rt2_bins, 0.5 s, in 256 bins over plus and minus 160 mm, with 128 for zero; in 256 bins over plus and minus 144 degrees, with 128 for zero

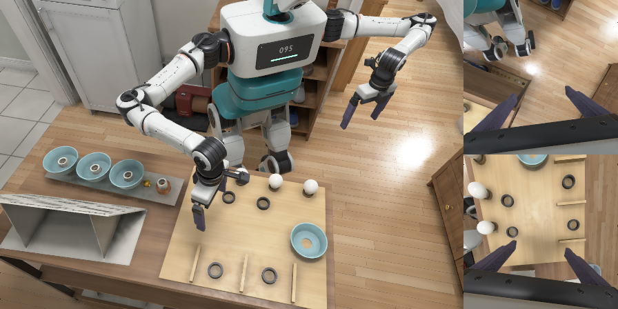R 479 -377 151, 0 0 -100, 70 -72 0, 128. L 345 250 162, 0 0 -100, 0 100 0, 128. Base. Camera 865 -495 935, -55 25 -79, 37 93 3

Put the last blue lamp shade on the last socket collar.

0 128 128 128 128 128 128 0 128 128 128 128 128 128 0 128 128 130
